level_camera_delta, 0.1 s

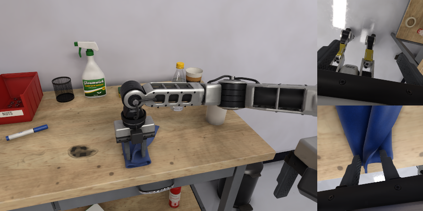R -61 470 490, 1 100 0, 96 0 28, 36. L 226 296 169, 0 100 0, -25 0 97, 110. Camera 1407, 1 51 86, 100 -2 0

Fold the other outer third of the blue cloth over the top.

R505482513500497501500
